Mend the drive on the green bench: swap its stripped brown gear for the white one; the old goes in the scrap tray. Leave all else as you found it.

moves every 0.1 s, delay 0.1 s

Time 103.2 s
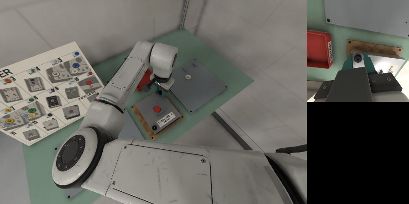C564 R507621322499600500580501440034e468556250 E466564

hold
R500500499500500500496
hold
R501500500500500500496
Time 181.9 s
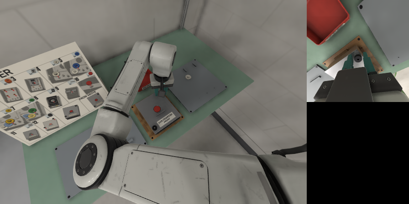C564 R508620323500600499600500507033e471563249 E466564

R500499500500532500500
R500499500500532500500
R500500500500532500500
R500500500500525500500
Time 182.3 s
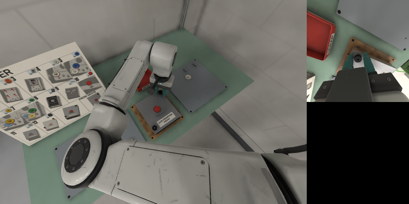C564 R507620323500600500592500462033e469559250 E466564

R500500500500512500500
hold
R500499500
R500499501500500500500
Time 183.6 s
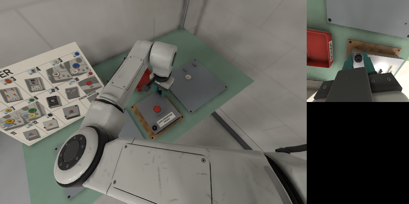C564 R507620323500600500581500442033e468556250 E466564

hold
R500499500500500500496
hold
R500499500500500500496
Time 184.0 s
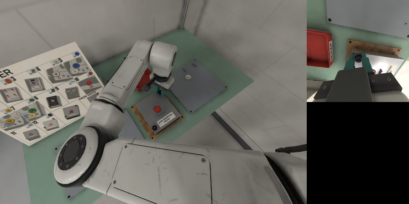C564 R507620323500600500581500442025e468556250 E466564

hold
R500500500500500500496
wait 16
R500500500500491500500
R500500500500475500500
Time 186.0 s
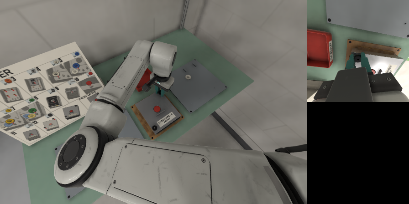C564 R508620323500600500581500442021e468556250 E466564

R500500500500463500500
R500499500500459500500
R500499500500459500500
R500499500500459500500
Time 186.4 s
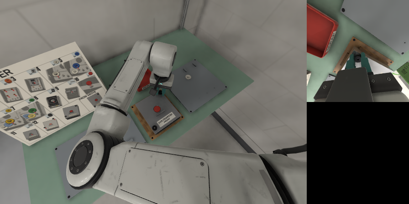C564 R508620323500600500599500483021e471562249 E466564

R500499500499458500500
R500499500499458500500
R500499500500459500500
R500499500500459500500
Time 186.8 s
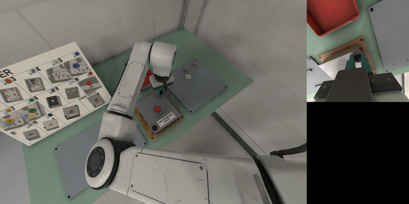C564 R508620323500600499591500542021e475570247 E466564

R500499500500459500500
R500499500500459501500
R500499500499458500500
R500499500499458500500
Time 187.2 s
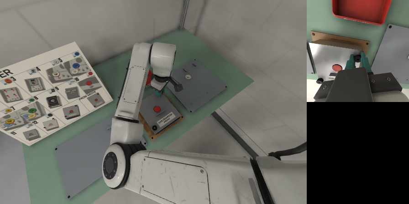C564 R507620323500600499552501586021e481578246 E466564

R500500500500459500500
R500500500500459501500
R500500499500459500500
R500500499500459500500
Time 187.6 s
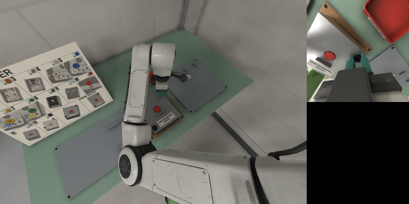C564 R507620323501600499494501600021e488587247 E466564

R500500499499458500500
R500499500499458500500
R500499500499459500500
R500499500499468500500
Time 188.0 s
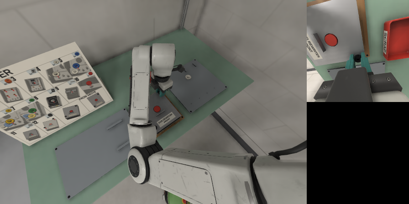C564 R507620323502600499439502579021e493591247 E466564

R500499500500484500500
hold
hold
R500500500500500500500
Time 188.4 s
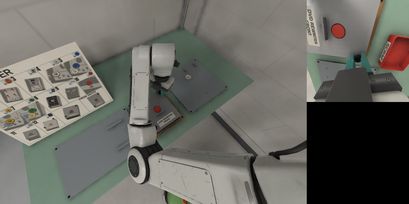C564 R507620323502600499419502558021e493591247 E466564

R500499500
Re496496500
R500498500
R500500500
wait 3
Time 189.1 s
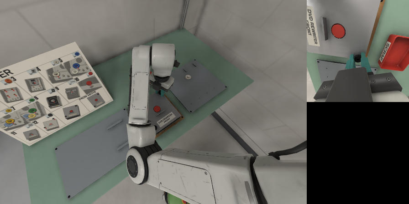C564 R507620323502600499419502558021e492590247 E466564

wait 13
R500500500500500500514
R500500500500500500512
hold
hold
hold
hold
hold
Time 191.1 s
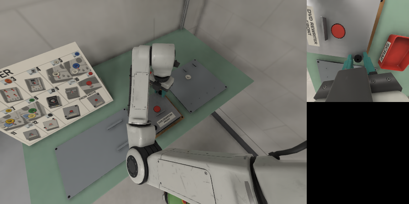C564 R507620323502600499419502558033e492590247 E466564

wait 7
R500499500500505500500
R500499500500517500500
R500500500500527500500
R501500500500531500500
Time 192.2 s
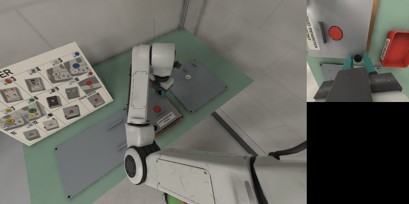C564 R507620323502600499429502570033e491589247 E466564

R501500500500532500500
R501499499500532499500
R500499499501532499500
R499500500501532500500
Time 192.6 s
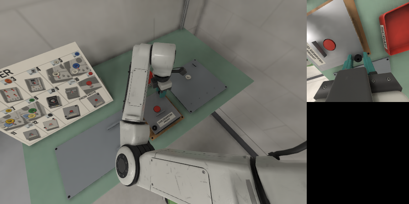C564 R507620323502600499467502594033e486584247 E466564

R500500500500532500500
R500500500500532500500
R500499500500532499500
R500499500500532500500
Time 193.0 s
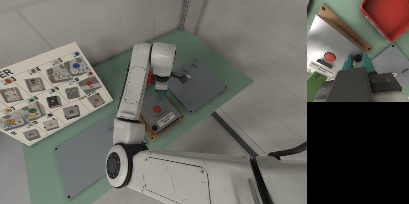C564 R507620323501600499513501599033e481579246 E466564

R500500500500532500500
R500500500500532500500
R500500500500532499500
R500499500501532499500
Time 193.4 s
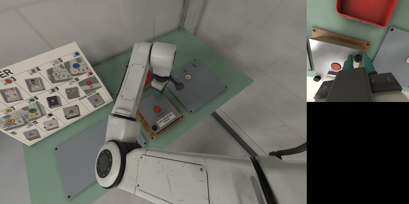C564 R507620323500600498556501583033e478574247 E466564

R500499500501532500500
R500499500500532500500
R501500500500532500500
R500500500500532500500
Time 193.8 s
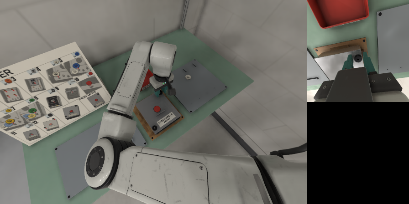C564 R507620323500600498587501548033e474569248 E466564

R500500499500532500500
R500499500500532500500
R500499500500532499500
R500500500501532499500
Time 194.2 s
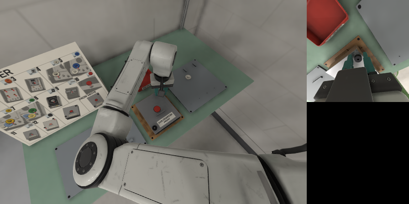C564 R508620323499600499600501504033e472564249 E466564

R500500500501532500500
R500500500500532500500
R501499500500532500500
R500499500500527500500
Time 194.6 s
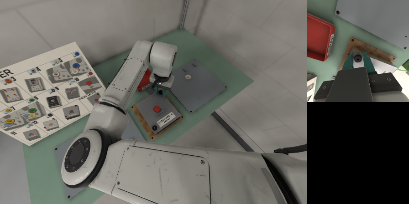C564 R507620323500600499591500459033e469559250 E466564

R500500500500515500500
R500500500
hold
hold
R500500500500500500500
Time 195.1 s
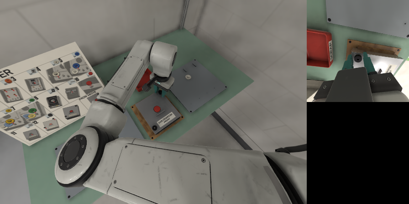C564 R508620323500600499582500442033e468557250 E466564

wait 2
R500499501500500500496
hold
R500500500
hold
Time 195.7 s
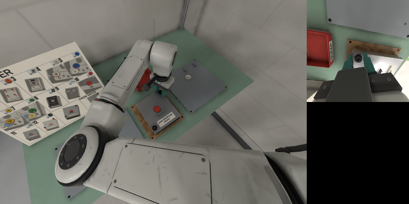C564 R507620323500600499581500442033e468557251 E466564

R500500499500500500496
R500499500
R500499500500500500496
hold
